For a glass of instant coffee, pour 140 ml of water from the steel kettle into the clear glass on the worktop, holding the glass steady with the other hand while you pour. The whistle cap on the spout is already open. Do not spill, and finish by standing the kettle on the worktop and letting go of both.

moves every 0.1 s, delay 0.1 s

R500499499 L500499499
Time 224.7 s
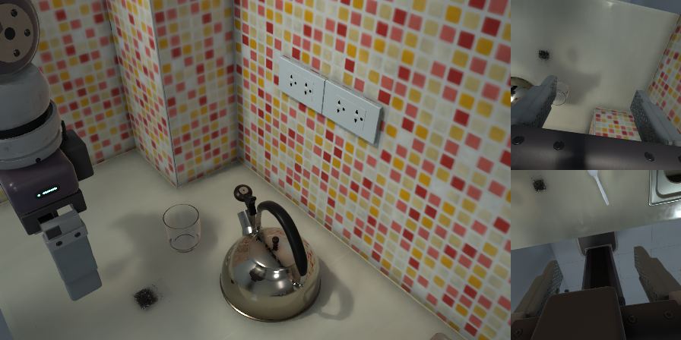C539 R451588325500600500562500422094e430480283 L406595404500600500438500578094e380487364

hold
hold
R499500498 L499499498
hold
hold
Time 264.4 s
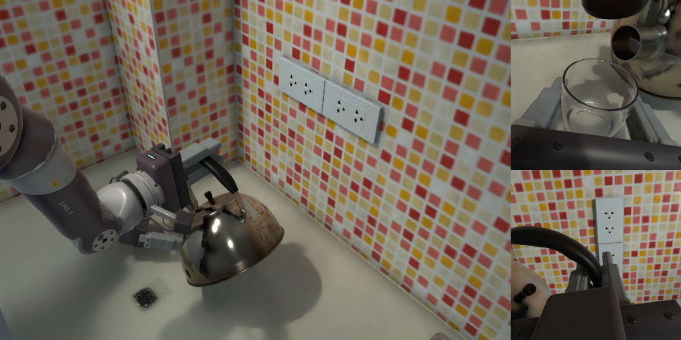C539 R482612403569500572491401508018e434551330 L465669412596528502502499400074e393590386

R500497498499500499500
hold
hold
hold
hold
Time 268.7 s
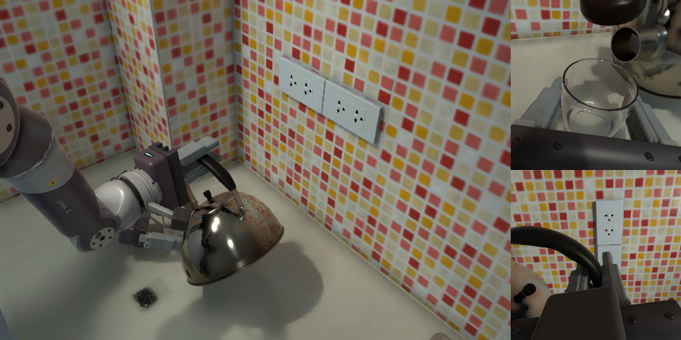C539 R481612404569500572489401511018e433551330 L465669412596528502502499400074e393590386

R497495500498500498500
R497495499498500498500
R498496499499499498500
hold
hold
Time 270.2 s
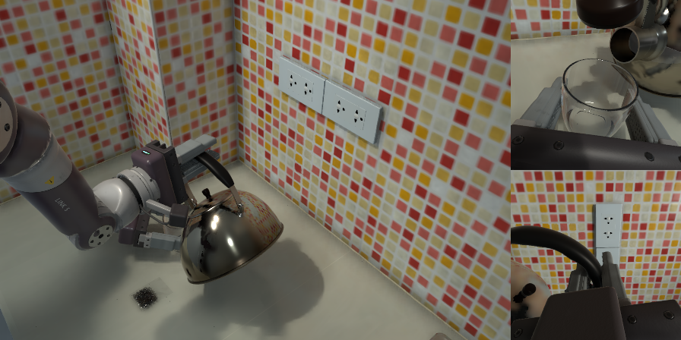C539 R480612405569500573487402512018e433551330 L465669412596528502502499400074e393590386

hold
hold
hold
hold
hold
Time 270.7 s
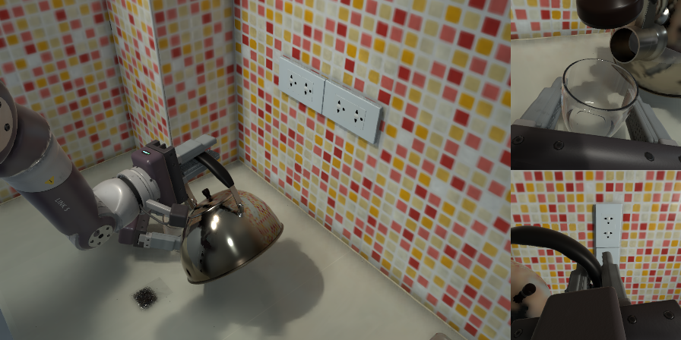C539 R480612405569500573487402512018e433551330 L465669412596528502502499400074e393590386

hold
hold
hold
hold
hold
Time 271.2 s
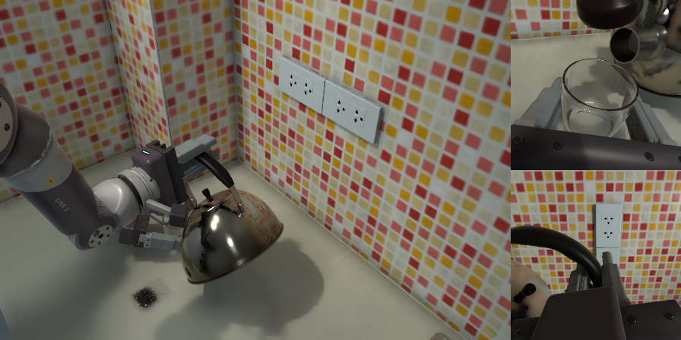C539 R480612405569500573487402512018e433551330 L465669412596528502502499400074e393590386

hold
hold
hold
hold
hold
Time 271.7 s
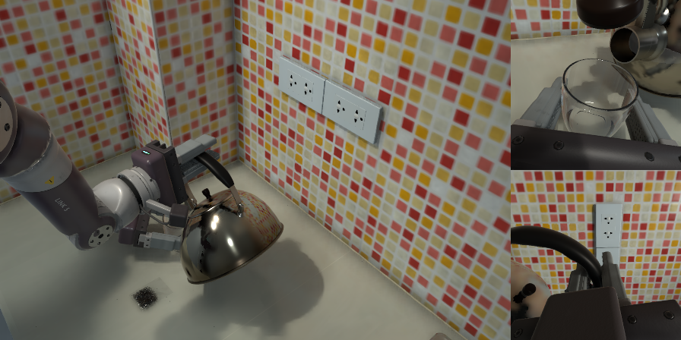C539 R480612405569500573487402512018e433551330 L465669412596528502502499400074e393590386

hold
hold
hold
hold
hold
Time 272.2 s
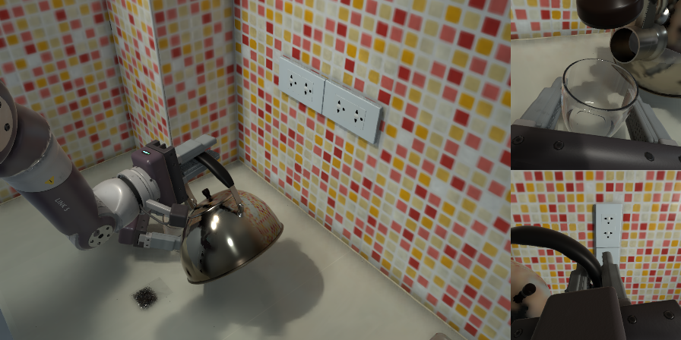C539 R480612405569500573487402512018e433551330 L465669412596528502502499400074e393590386

hold
hold
hold
hold
hold
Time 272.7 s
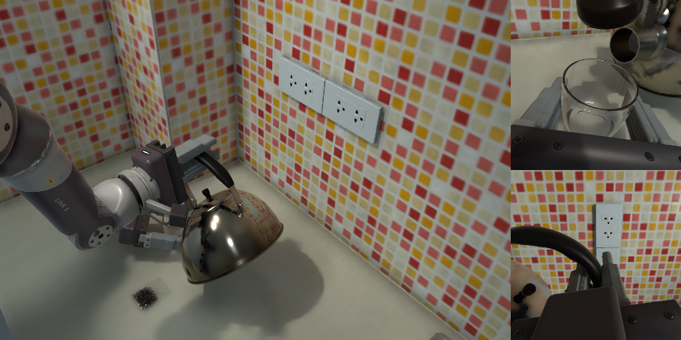C539 R480612405569500573487402512018e433551330 L465669412596528502502499400074e393590386

hold
hold
hold
hold
hold
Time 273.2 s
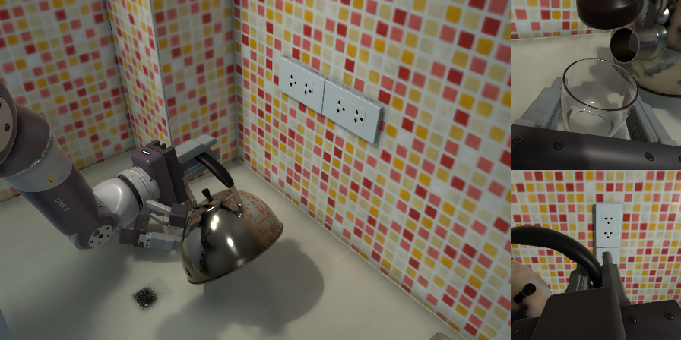C539 R480612405569500573487402512018e433551330 L465669412596528502502499400074e393590386

hold
R498496499498501498500
R497495501497501497500
R497495501498500497500
R497496501498499498500
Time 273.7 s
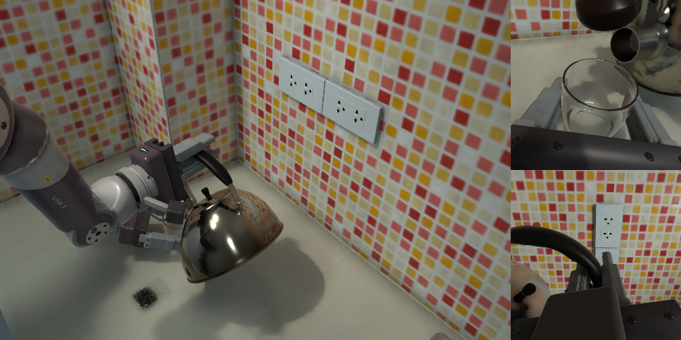C539 R479611406569500572485402514018e432551331 L465669412596528502502499400074e393590386

R497497500497500498500
R497496500497500497500
hold
hold
hold
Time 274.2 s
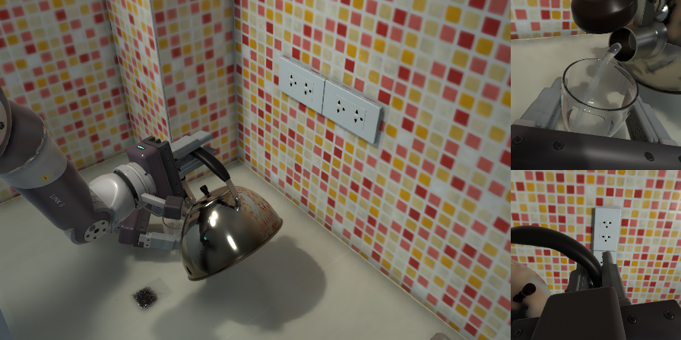C539 R479611407569500572483403516018e431551331 L465669412596528502502499400074e393590386

R499497498499500499500
hold
hold
hold
hold
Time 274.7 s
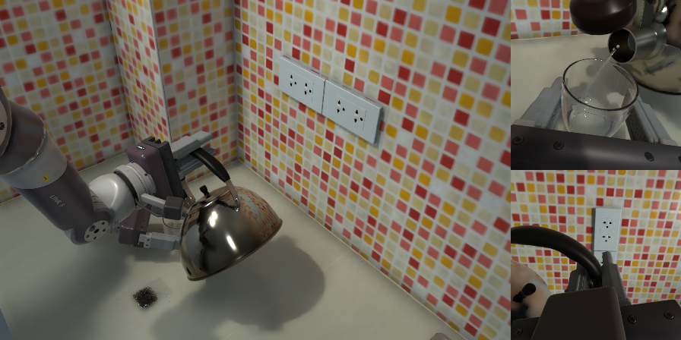C539 R479611407569500572483403516018e431551331 L465669412596528502502499400074e393590386

hold
hold
hold
hold
hold
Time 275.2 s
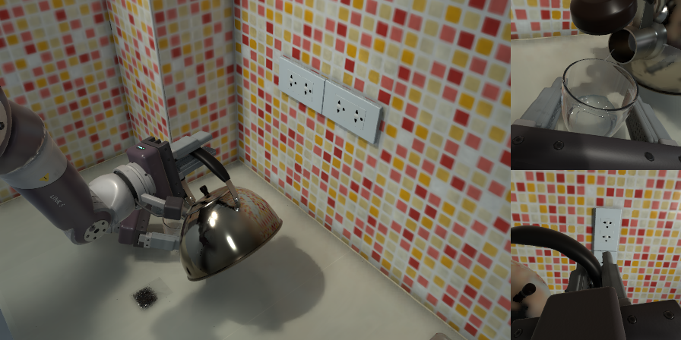C539 R479611407569500572483403516018e431551331 L465669412596528502502499400074e393590386

hold
hold
hold
hold
hold
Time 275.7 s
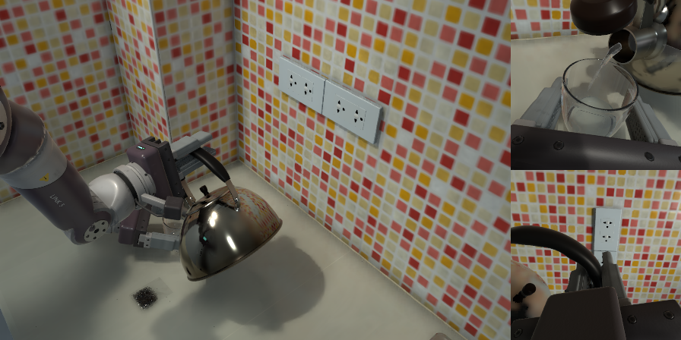C539 R479611407569500572483403516018e431551331 L465669412596528502502499400074e393590386

hold
hold
hold
hold
hold
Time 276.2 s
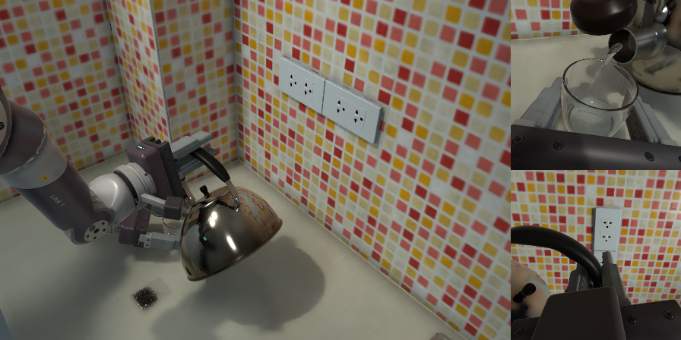C539 R479611407569500572483403516018e431551331 L465669412596528502502499400074e393590386

hold
hold
hold
hold
hold
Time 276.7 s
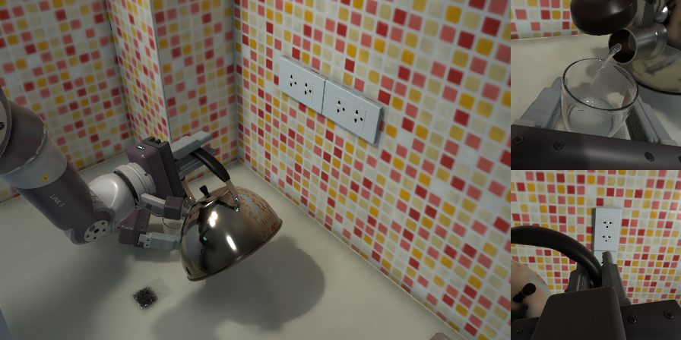C539 R479611407569500572483403516018e431551331 L465669412596528502502499400074e393590386

hold
hold
hold
hold
hold
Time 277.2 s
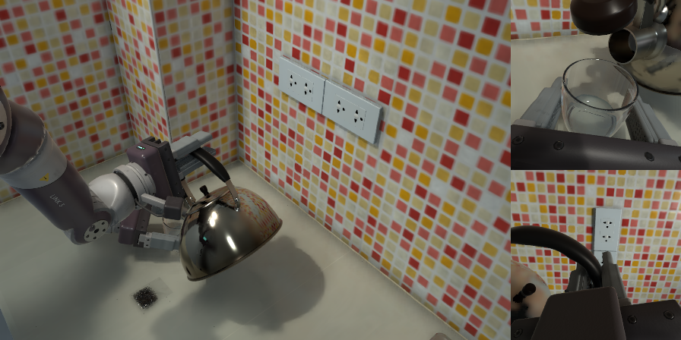C539 R479611407569500572483403516018e431551331 L465669412596528502502499400074e393590386

hold
hold
hold
hold
hold
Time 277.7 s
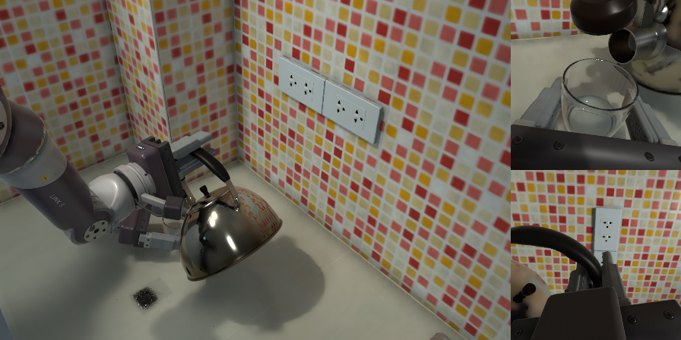C539 R479611407569500572483403516018e431551331 L465669412596528502502499400074e393590386

hold
hold
hold
hold
hold
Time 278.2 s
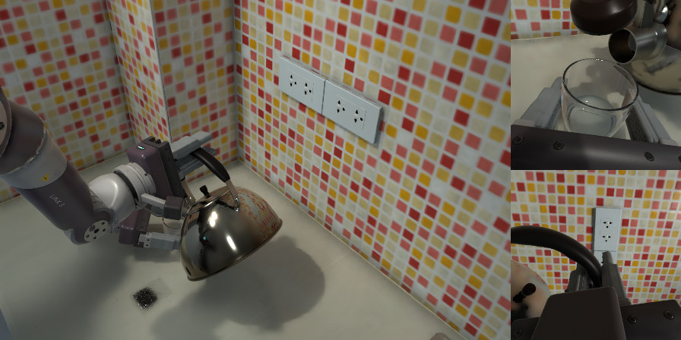C539 R479611407569500572483403516018e431551331 L465669412596528502502499400074e393590386

hold
hold
hold
R499496498498500498500
hold
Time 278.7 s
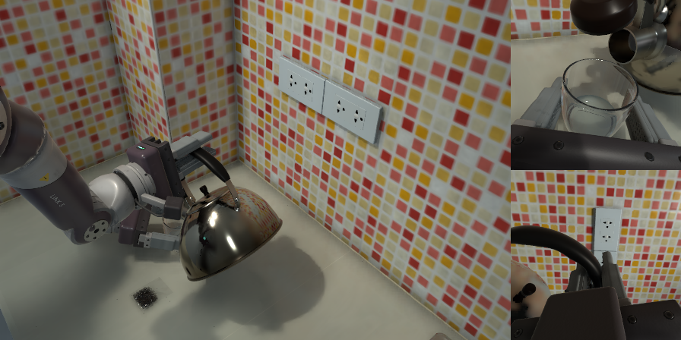C539 R478611407569500572482403517018e431551331 L465669412596528502502499400074e393590386

R499496498498500497500
R499496499
R499496499498500498500
R498496499498500498500
hold
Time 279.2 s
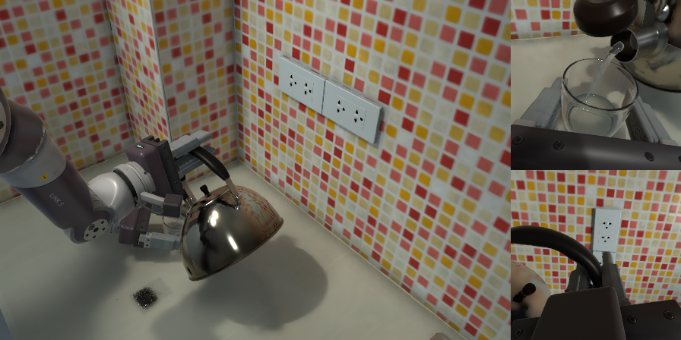C539 R478611407569500572481404519018e431551331 L465669412596528502502499400074e393590386

hold
hold
hold
hold
hold
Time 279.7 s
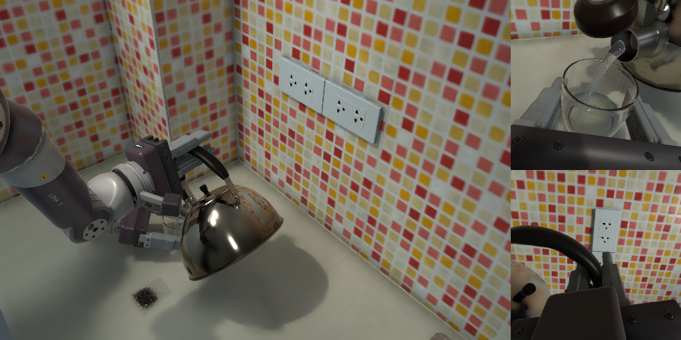C539 R478611407569500572480404519018e431551331 L465669412596528502502499400074e393590386

hold
hold
hold
hold
hold
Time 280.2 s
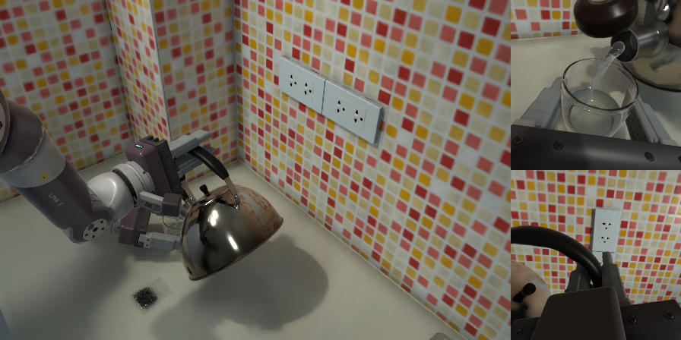C539 R478611407569500572480404519018e431551331 L465669412596528502502500400074e393590386

hold
hold
hold
hold
hold
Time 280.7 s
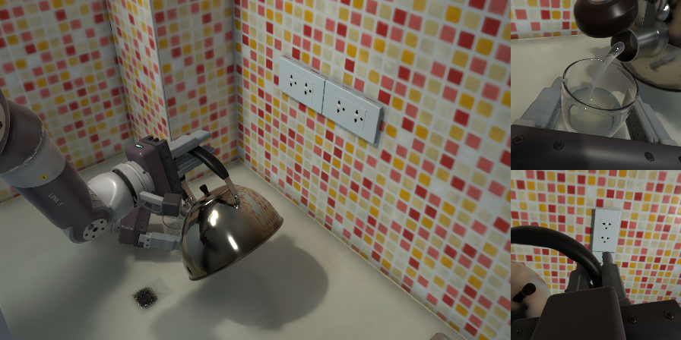C539 R478611407569500572480404519018e431551331 L465669412596528502502500400074e393590386

hold
hold
hold
hold
hold
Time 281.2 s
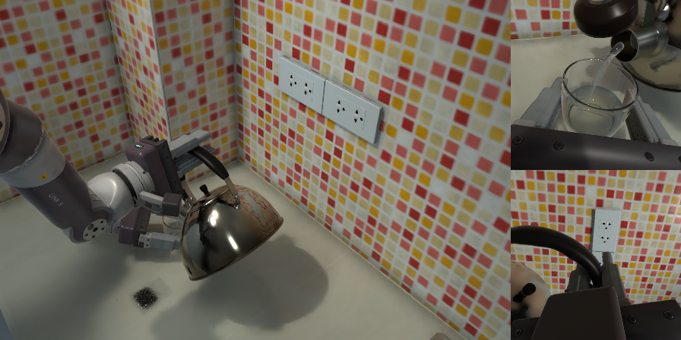C539 R478611407569500572480404519018e431551331 L465669412596528502502500400074e393590386

hold
hold
hold
hold
hold
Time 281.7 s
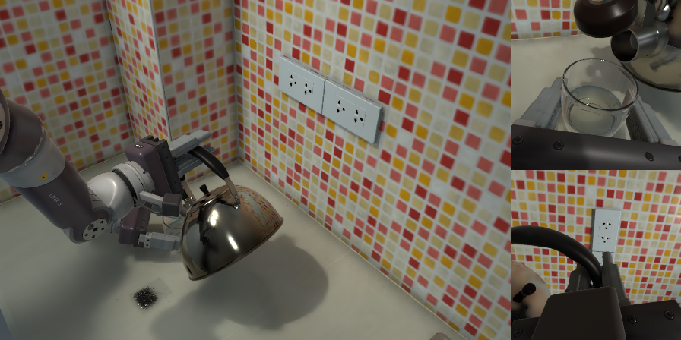C539 R478611407569500572480404519018e431551331 L465669412596528502502500400074e393590386

hold
hold
hold
hold
hold
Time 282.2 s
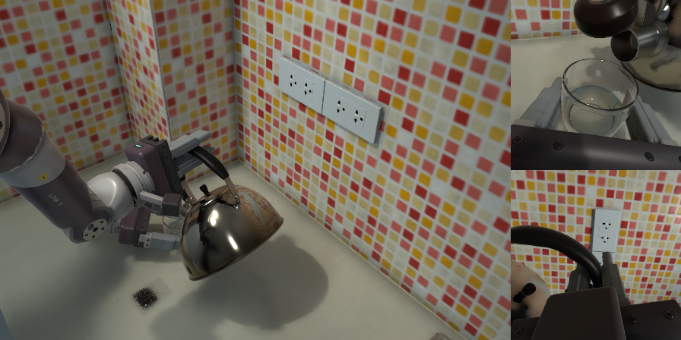C539 R478611407569500572480404519018e431551331 L465669412596528502502500400074e393590386

hold
hold
hold
hold
hold
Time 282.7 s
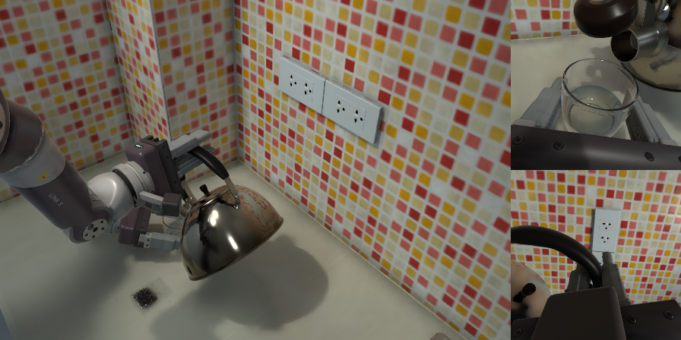C539 R478611407569500572480404519018e431551331 L465669412596528502502500400074e393590386

hold
hold
hold
hold
R498496499498500498500
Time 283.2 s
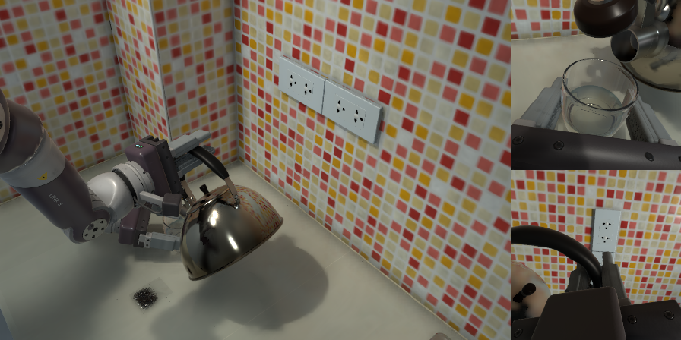C539 R478611407569500572480404519018e431551331 L465669412596528502502500400074e393590386

R497496500497500497500
R497496500497500497500
R497496500
R498496500499500498500
hold
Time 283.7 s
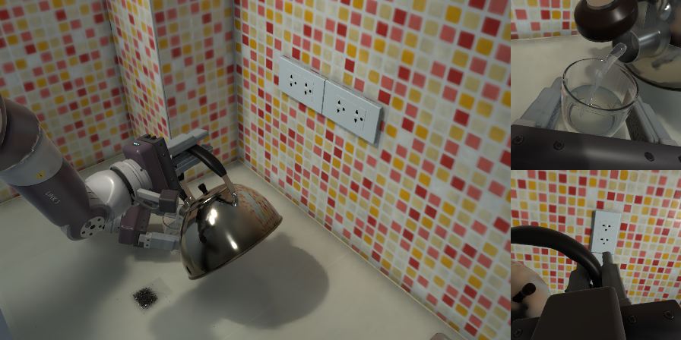C539 R477610408569500572478405521018e430551331 L465669412596528502502500400074e393590386

hold
hold
hold
hold
hold
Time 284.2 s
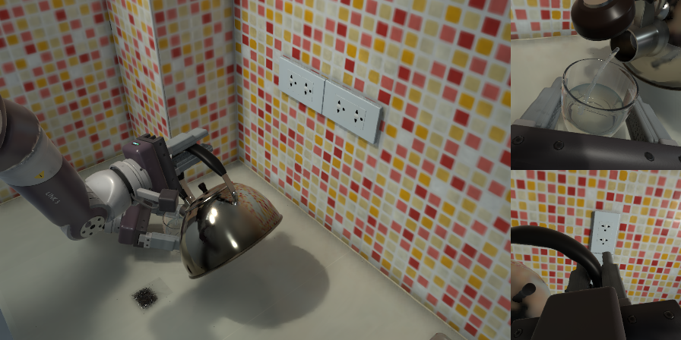C539 R477610408569500572478405521018e430551331 L465669412596528502502500400074e393590386

hold
hold
hold
hold
hold
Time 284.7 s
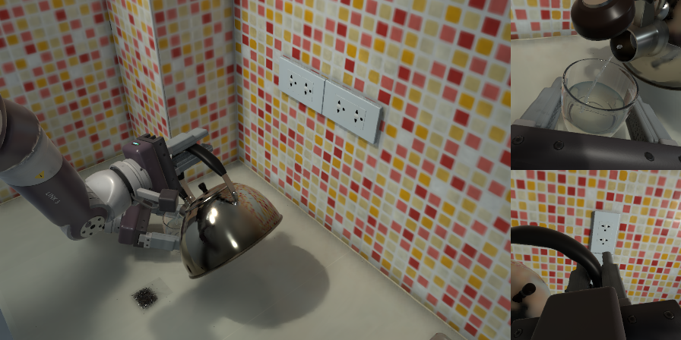C539 R477610408569500572478405521018e430551331 L465669412596528502502500400074e393590386

hold
hold
hold
hold
hold
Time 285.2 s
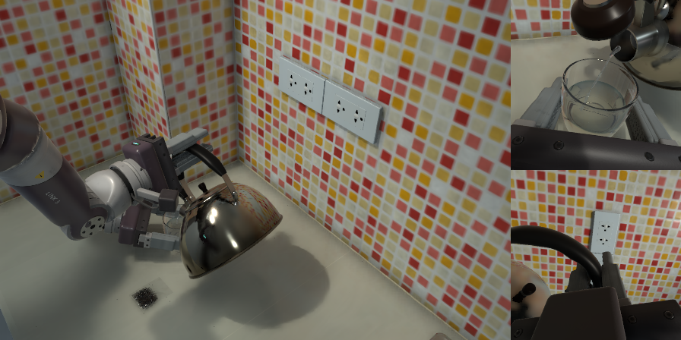C539 R477610408569500572478405521018e430551331 L465669412596528502502500400074e393590386

hold
R502496495500500500500
R504497493502500502500
R508498490504500504500
R511499487505500506500
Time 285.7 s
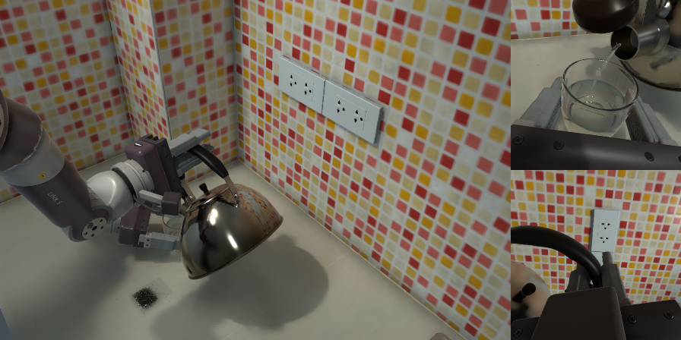C539 R480611406569500572484402515018e431550331 L465669412596528502502500400074e393590386

R513498484506500506500
R514498483507501507500
R516499481508502507500
R517498479509503508500
R518499476509504508500
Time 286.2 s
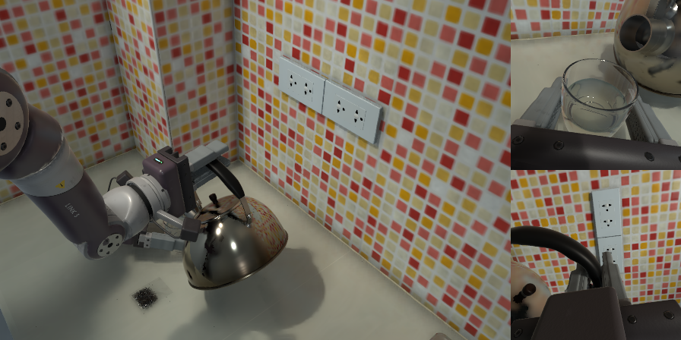C539 R487611398570499571498400501018e437549328 L465669412596528502502500400074e393590386

R519501475509505508500
R522502477509506508500
R523504481509506508500
R524506484509506507500
R525508487509507507500
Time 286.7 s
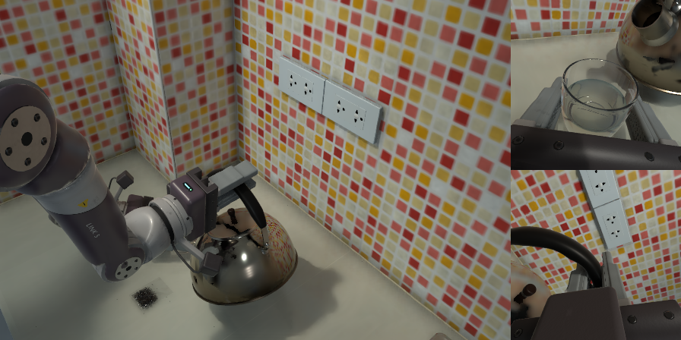C539 R500615387578498563513403481018e444552326 L465669412596528502502500400074e393590386

R527509490509507507500
R528511492509507508500
R527513492509507508500
R525513491509507507500
R520515491508505506500
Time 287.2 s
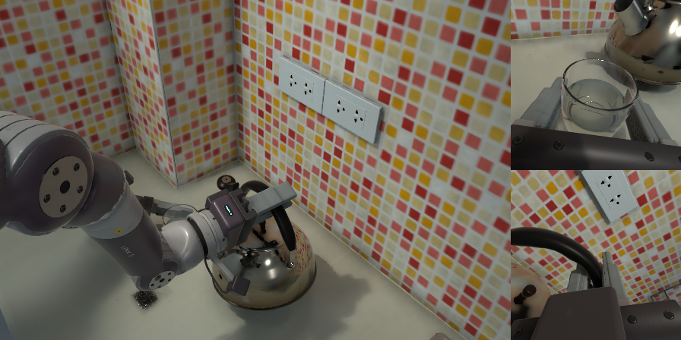C539 R514622384585498553520409464018e449562324 L465669412596528502502500400074e393590386

R514516491507503506500
R508515492505501505500
R503512494504500503500
R501509496
R499506497
